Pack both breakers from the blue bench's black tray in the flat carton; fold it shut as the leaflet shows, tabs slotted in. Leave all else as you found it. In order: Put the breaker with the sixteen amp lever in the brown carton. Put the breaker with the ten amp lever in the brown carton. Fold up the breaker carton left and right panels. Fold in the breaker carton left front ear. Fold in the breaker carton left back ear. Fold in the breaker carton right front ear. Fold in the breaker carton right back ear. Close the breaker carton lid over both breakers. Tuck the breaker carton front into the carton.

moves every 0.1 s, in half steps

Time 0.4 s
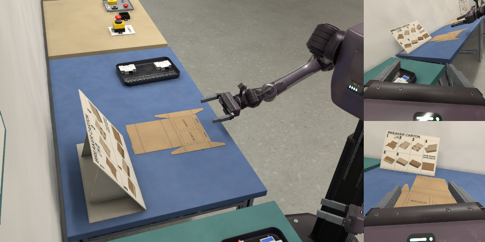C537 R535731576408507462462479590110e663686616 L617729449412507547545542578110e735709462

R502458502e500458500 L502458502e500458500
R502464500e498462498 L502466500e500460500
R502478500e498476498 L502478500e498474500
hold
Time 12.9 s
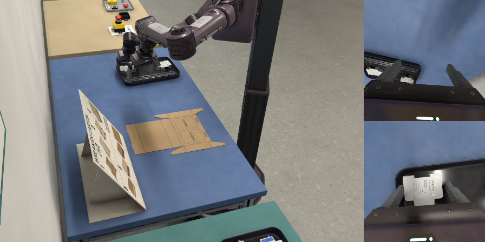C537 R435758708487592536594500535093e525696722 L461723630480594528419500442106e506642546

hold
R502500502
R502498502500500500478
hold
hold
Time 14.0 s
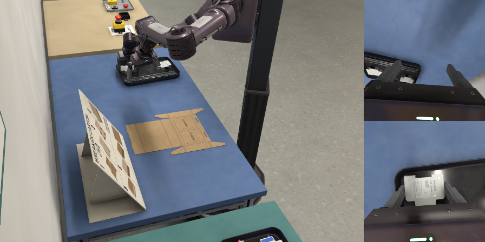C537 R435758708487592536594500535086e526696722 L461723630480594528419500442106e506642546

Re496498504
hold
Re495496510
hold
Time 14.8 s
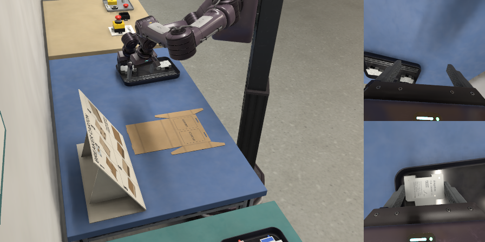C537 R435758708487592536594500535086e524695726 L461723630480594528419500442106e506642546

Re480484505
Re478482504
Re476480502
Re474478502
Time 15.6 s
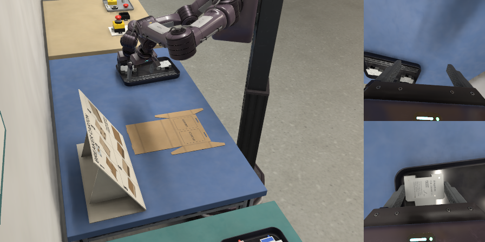C537 R435758708487592536594500535086e514686727 L461723630480594528419500442106e506642546

Re466464498
Re468462498
Re470460496
Re469460494
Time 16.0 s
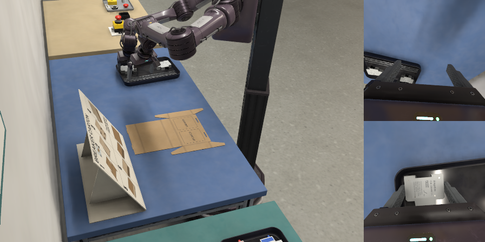C537 R435758708487592536594500535086e508679727 L461723630480594528419500442106e506642546

Re473462492
R502498502e477466492
R502484502e484474497
R502468502e490484503
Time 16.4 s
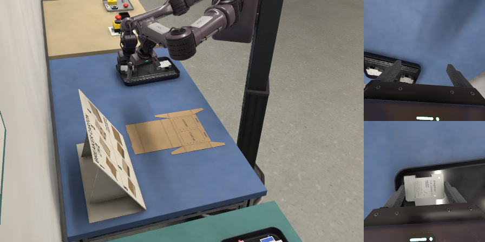C537 R435757708487592536594500535086e503672727 L461723630480594528419500442106e506642546

R502456502e495486508
R504454502500498502500e492482507
R502454498500496502500e484466507
R502454502500492500500e473440512 L504500504
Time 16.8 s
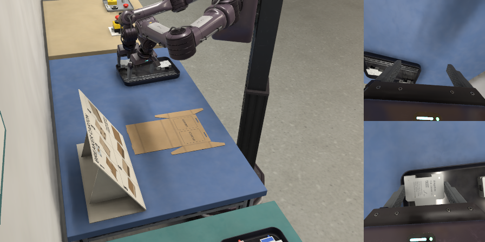C537 R435748708485592535593501536086e502668730 L461723630480594528419500442106e506642546

R507458516500480498500e481438538 L507502516
R514464527500468498500e497448562 L512504533500502500500
R518474531500458500500e507456572 L520508561502504502500
R520484533500450500500e518464575 L528514582502506502500
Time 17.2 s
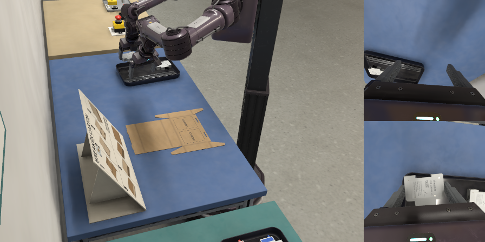C537 R437740712478592532583500556086e500656743 L462725637480593529418500443106e502644550

R522492530500448498500 L533516594502508502500
R524496528500448500500 L534516602502508502500
R522494526500448500500 L534518606504506502500
R520492529498450500500 L532518608504508502500e448528588
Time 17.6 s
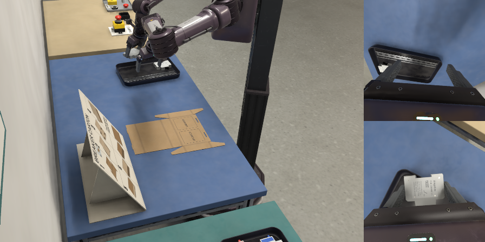C537 R441739719468592521554500584086e508652760 L469729659481593532415500448106e489651565

R520492529498450500500 L532518606504508504500e455524592
R520494531500448500500 L534520604504508504500
R522494530500448500500 L534522606504508502500
R522494528500448500500 L534520606504508502500
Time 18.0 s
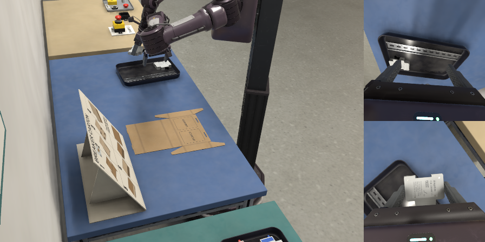C537 R446738725463592507517500598086e519648773 L475734683481591536412500453106e481657585

R522494526500448500500 L536516606504508502500e487522601
R522492526500448500500 L536516602504506502500e495520601
R526492526500448500500 L531514596504506502500e501516592
R526494524500448500500 L530514584502506502500
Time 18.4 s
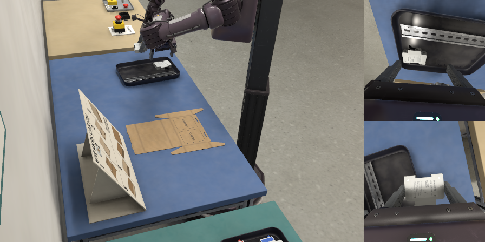C537 R451737732463592491478500597086e529644782 L482738707482590539409500458106e479662607

R526492524500448500500 L522508561502504502500
R526492526500448500500 L515504537502504502500
R526494526500448500500 L505500516
R524494526500450500500 L502500500502500500500
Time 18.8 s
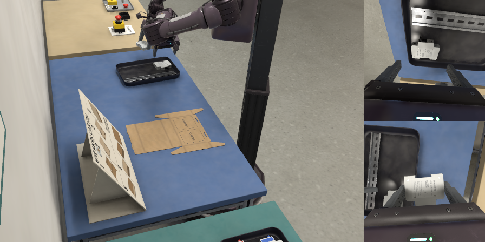C537 R456736739469592477441500581086e537641787 L485739717482590540408500460106e480663617

R524494526500450500500
R526494526502448500500
R528494528502448500500e496486500
R526494530500450500500e490484499
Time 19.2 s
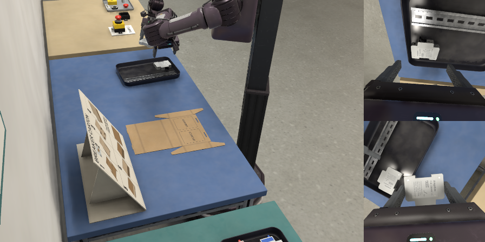C537 R460736744479593469417500556086e539639788 L485740717483590541408500460106e480664616

R526494528500452500500 L502498498
R526494524500454500500
R521496516502464500500
R513496511502478500500
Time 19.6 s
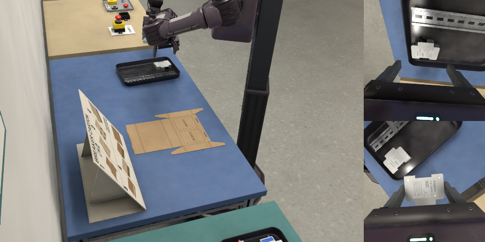C537 R466735751492592463402500522086e538636787 L485740717483590541408500460106e480664616

R508496505500490500500
R504496500
hold
hold
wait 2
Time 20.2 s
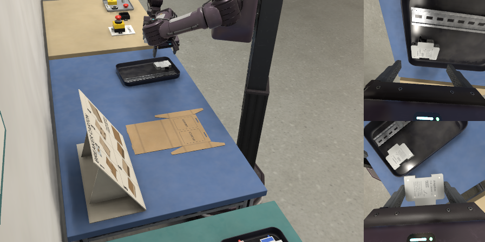C537 R467735752493592462401500517086e538636787 L485739717483590541408500460106e480664616

R502498494 L502498494
R501498492
hold
R502496498
hold
L502500498500500500497
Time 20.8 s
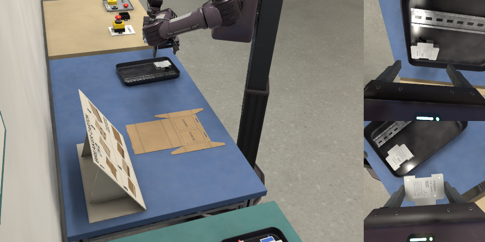C537 R466735752493592462401500517086e538636787 L485739716483590541408500460106e480664616

L504508506502500496507
L507522518505500490490
L510536531507500483494
L515544541509500479494
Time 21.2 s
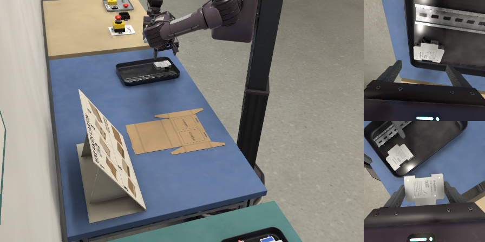C537 R466735752493592462402500517086e538636787 L486744720489590543409508460103e482667618

L514538533507500483500
L509528515505500492500
L504522502
L502518496
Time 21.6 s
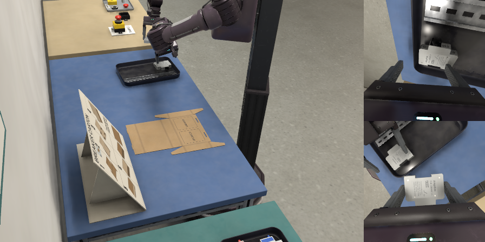C537 R466735752493592462402500517086e538636787 L488752726497589546410517461097e485671620

L496510496e500498506
L489506493500500498500e496494504
L485506491
L487506489
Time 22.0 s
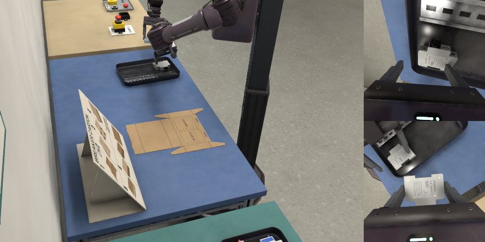C537 R467735752493592462402500517086e538636787 L486752725496588547410517461096e484670620

L487500489
L495492492
L497486492498500502500
L497482490498500506500
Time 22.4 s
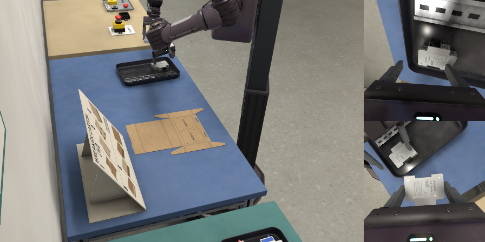C537 R466735752493592462401500517086e538636787 L484751724496589546410516461097e484670619

L493488484495500512500
L486496477493500519500
L484500479493500519500
L487500483493500515500
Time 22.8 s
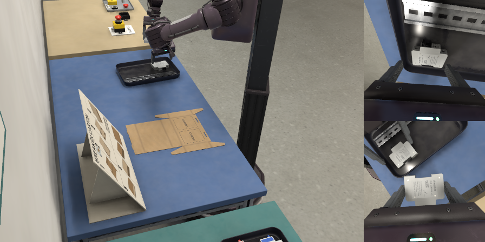C537 R466735752493592462402500517086e538636787 L481750720486590542408504460097e483668618

L495498490
hold
hold
L500510498500498502503
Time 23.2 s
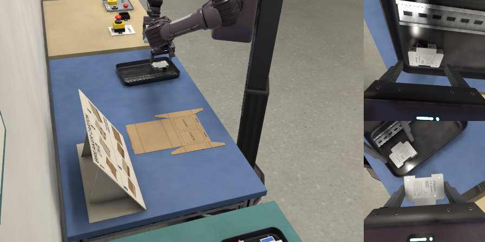C537 R466735752493592462401500517086e538636787 L480750719483590540408500460097e482667618

L498522500
L498526504
L498524506
L498526504500500500496
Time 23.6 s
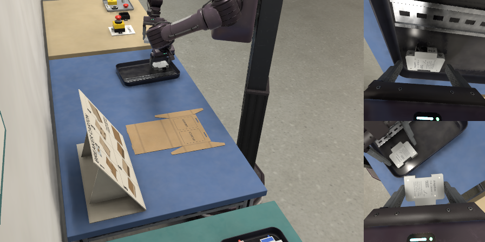C537 R466735752493592462402500517086e538636787 L479756720482590540409500459100e484670620

L498524504e507504516
L500512502e503498512
L500500500502500500506
L500498496
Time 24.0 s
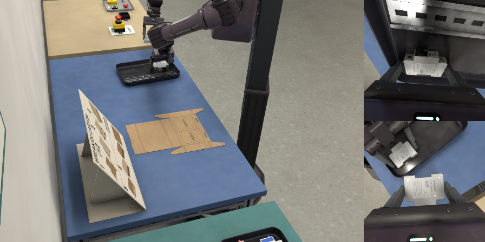C537 R466735752493592462402500517086e538636787 L479759721482590540409500459096e485670622

L500498496500500500476
hold
hold
hold
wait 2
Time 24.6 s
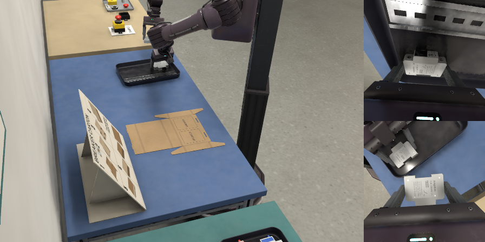C537 R466735752493592462402500517086e538636787 L478759721482590540409500459086e485670622

L502484498
L502468498
L500446498
L500432494500502500500
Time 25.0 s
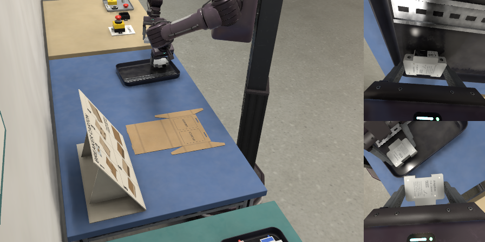C537 R466735752493592462402500517086e538636787 L478753721482590540409500459086e483668621

L492428477500508500500e478464476
L481438453500516500500
L465458430500524500500
L456478413500530500500
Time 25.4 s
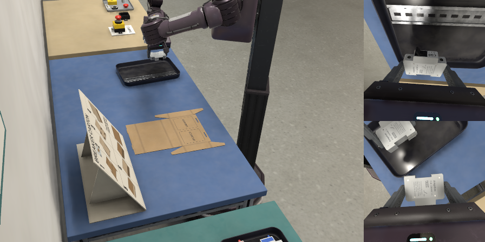C537 R467735752493592462402500517086e538636787 L474740712487590542405500470086e479660610

L449484405500532500500
L449486405500532500500e496464422
L449488407500532498500e501464432
L451490411500532498500e506470439
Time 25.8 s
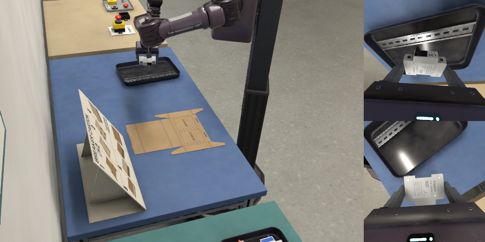C537 R466735752493592462401500517086e538636787 L462737691498590544400500494086e478653591

L454490417500528500500e506474451
L460492425500524500500e505474464
L474492444500518500500e503482480
L485494463500512500500
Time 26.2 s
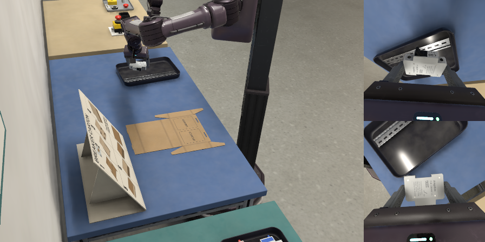C537 R466735752493592462402500517086e538636787 L454736676506590544401501513086e480648582

L493496482
L500498494
hold
hold
